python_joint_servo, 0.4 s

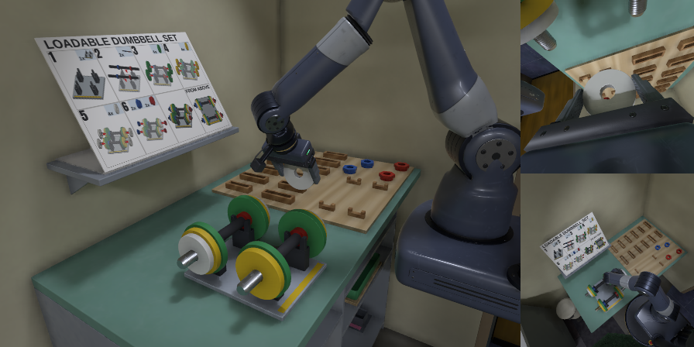R joints -24 36 96 -35 68 -46, 434 34 171, 0 -57 -82, 100 -1 1, 88. Torso joints 550. Base. Camera 28 791 517, 53 -76 -37, -83 -56 -3
arm.servo_j([-0.418, 0.633, 1.684, -0.604, 1.180, -0.805])
arm.gripper.move(0.088)
torso.move(0.550)
base.move(0.000, 0.000, 0.000)

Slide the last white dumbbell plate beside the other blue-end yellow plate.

arm.servo_j([-0.506, 0.605, 1.638, -0.553, 1.280, -0.789])
arm.gripper.move(0.078)
